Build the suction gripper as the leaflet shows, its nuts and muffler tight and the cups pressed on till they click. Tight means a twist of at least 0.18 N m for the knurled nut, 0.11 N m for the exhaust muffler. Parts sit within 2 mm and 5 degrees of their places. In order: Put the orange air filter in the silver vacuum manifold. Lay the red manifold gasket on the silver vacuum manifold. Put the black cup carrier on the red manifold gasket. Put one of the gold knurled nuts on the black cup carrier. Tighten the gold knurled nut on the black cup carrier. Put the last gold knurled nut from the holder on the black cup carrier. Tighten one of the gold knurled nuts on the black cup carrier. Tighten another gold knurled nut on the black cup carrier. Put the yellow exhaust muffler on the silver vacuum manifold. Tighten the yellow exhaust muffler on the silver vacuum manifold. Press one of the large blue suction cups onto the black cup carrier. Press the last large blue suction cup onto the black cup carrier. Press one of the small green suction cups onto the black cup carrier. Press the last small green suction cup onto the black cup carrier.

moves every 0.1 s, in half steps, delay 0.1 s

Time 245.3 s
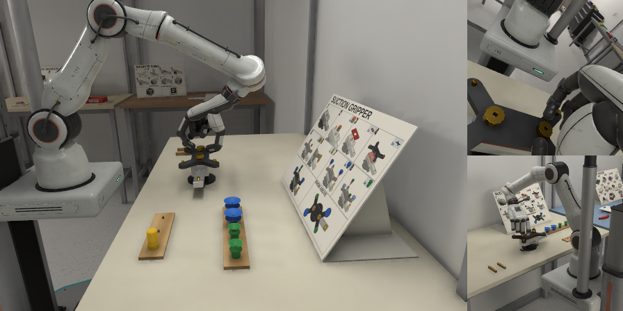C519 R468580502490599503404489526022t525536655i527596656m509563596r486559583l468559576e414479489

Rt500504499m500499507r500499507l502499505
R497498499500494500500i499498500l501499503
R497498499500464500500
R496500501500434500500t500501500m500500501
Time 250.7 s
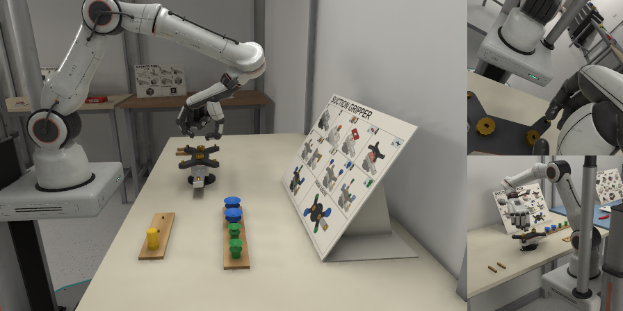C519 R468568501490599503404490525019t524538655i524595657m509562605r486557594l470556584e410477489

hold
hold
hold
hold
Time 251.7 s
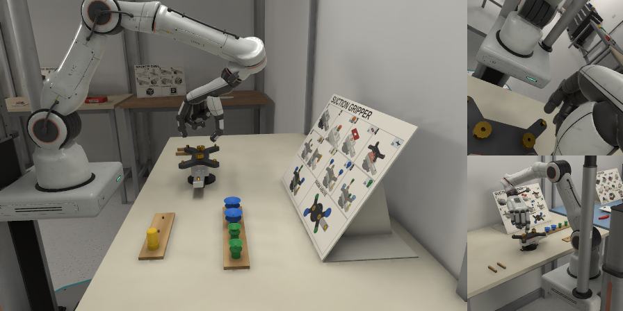C519 R469567502490599503404489525067t524513675i524627678m507575652r486557594l470556584e410477489

Ri506505499m502539504
Rt498494498i503503499m502513499
Ri503504499
R498498497t499503501i501503499m500498500
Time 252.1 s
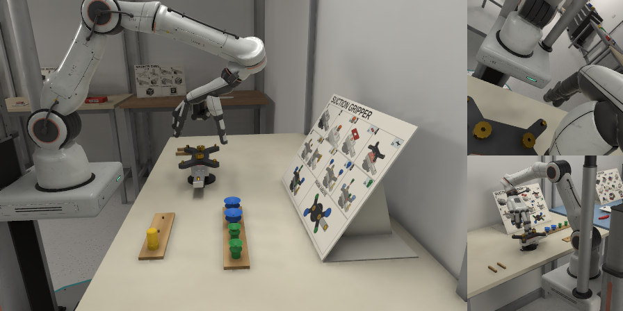C519 R469567502490599503404489525136t522486676i532643679m509648678r486557594l470556584e410477489

R493498469499496498500t500506502m500498500
R486496434501488497500t500512503i500496501m500496500r500501498l500500499
R483496405501484497500t500506500i500496500m500497500r499500500l500500501
R484500385498480497500t500504499i500494500m500492500
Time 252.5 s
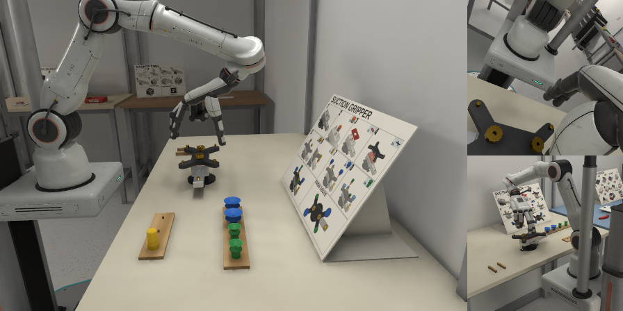C519 R467566495491600503403490521133t521491677i533645678m509647678r486557594l470556584e409476487

R482504376498478497500t500506499i500490500m500488500r500500501l500500501
R480504376498478497500t500510500i500489500m500488500
R481508377496478498500t500513500i500489500m500488500
R483512380496478498500t500512500i500490500m500488500
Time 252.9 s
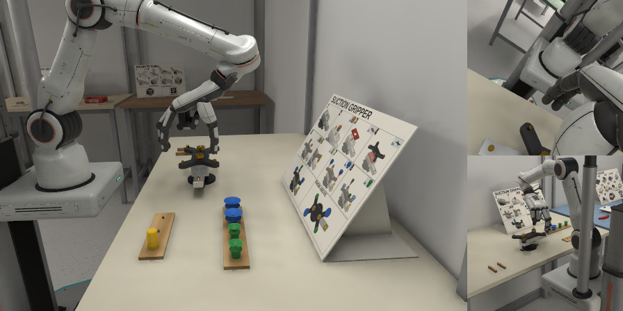C519 R464567469494600502400494505112t521500677i533633678m509634678r486557594l470556585e404474481

R482516379496478498500t500511500i500489500m500488500
R479518378498478497500t500511500i500489500m500488500
R479520378498478497500t500510500i500489500m500488500
R481518377498478497500t500509500i500489500m500488500
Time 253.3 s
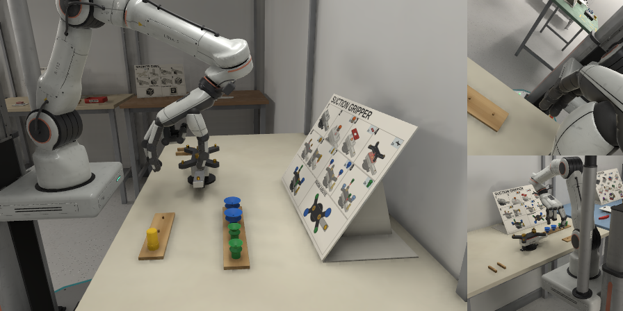C519 R461571442496600502401496489084t521515677i533620678m509620678r486557594l470556585e402473475

R480518380498478497500t500509500i500488500m500488500
R480518380497478495500t500509500i500488500m500488500
R480518383497478495500t500509500i500487500m500488500
R479516393498480497500t500509500i500494500m500495500
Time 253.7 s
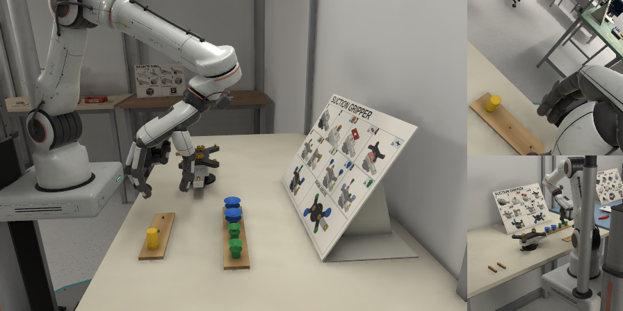C519 R456576412499600502404500470054t521528677i533603678m508602678r486557594l470556585e400474467

R484512417496486498500t500510500i500494500m500495500
R490508444496490498500t500503499i500496499m500497499r500500499l500500499
R496504473t501511497i500490498m500491498r500501496l501500497
R499500491t500502500i500498500m500498500r499500500l501500500
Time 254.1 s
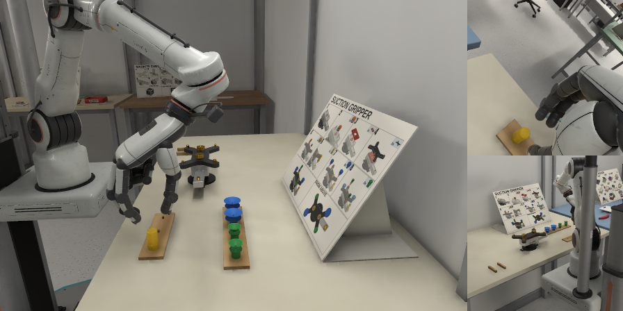C519 R454578397500600502408501461038t522537677i533596678m508596678r486557594l470556585e400475463

Rt500507499i500497500m500498500r500500499l501500499
Rt499495501i500503501m500503501r500500502l500500502
R498500501t499498501l500500501
R501518497
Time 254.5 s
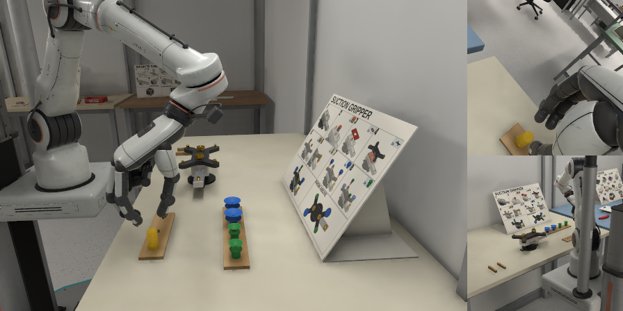C519 R454578396501600501408501461029t522542675i533592678m508593677r486557592l470556584e400475463

R504542492
R503552493
R502544499
R498526501
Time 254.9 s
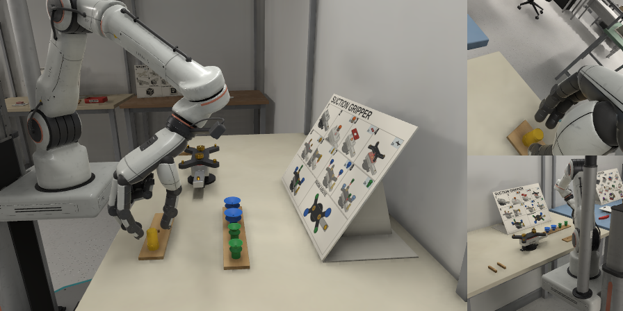C519 R455586395500600501408501461034t521539677i533594678m508594678r486558593l470556585e404477461

R497508502
hold
Rt500503500i500498500m500499500
Rt500506500i500495500m500496500
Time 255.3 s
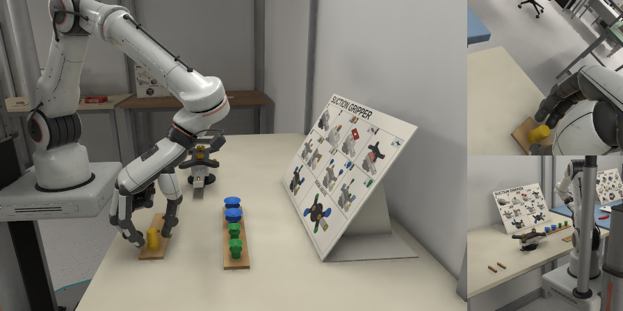C519 R455590395500600501408501461034t521539677i533594678m508594678r486558593l470556585e405478460

Rt500506500
Rt500505500i500495500m500496500
Rt500505500i500495500m500496500
Rt500505500i500495500m500496500
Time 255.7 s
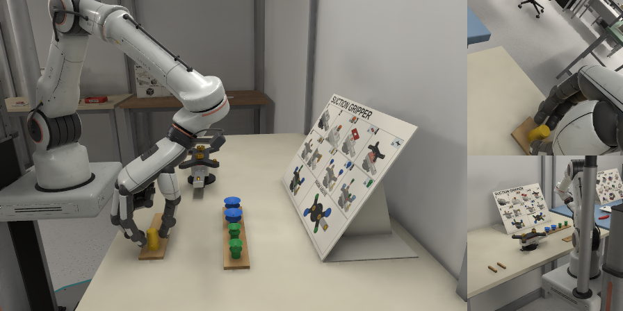C519 R455590395501600501408501461024t521545677i533589678m508590678r486558593l470556585e405478460

Rt500505500i500495500m500496500
Rt500505500i500495500m500496500
Rt500500499i500499500m501496501
Rm501496500
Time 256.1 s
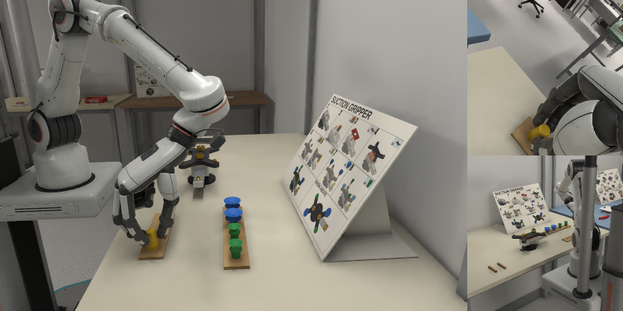C519 R455590395501600501408501461015t521549677i534584679m508586678r486558593l470556585e405478460

Rm500495500
Rt501507499i500495499m500499499l500500499
Rt501513497i499493498m499498498r500500496l500500496
Rt501514497l501501496
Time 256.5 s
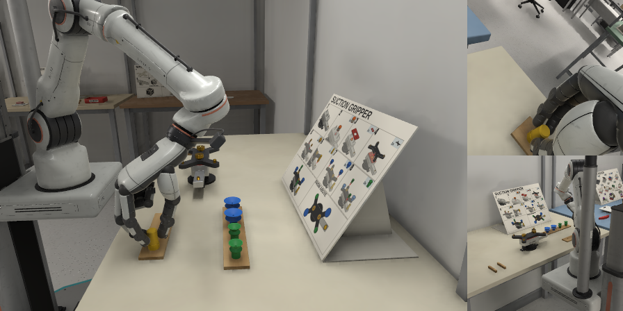C519 R455590395501600501408501461014t521548676i534583678m509582678r486558593l470556585e405478460

R500496500t501513497i499493498m500496498r500500496l501501496
R498492501m500495498r500500496l501501496
R498484501r500500496
R498478504500498500500i498492497r500501496l501501497
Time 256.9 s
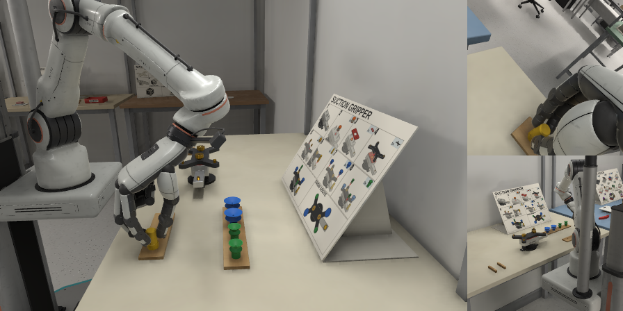C519 R455589395501600501408501461011t521551677i534583679m509583678r486557588l470557580e404478460

R503472522500480500500t502512496r500501496l500501497
R510468549500458500500t502513496m500494497r500501496l500501497
R514468573497440499500t502514495i498492497m500493497r499501496l500501497
R519474587499428498500t502516495i498491497r499501497l500501497
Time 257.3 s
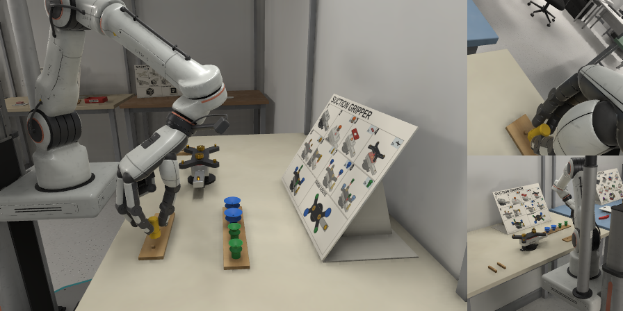C519 R456584400500600501415501447011t521551677i534582678m509583678r486558583l470558575e400474466

R520478593500424500500r499502498
R521480590500426500500r500502498
R521480590502424499500
R521480590502424499500
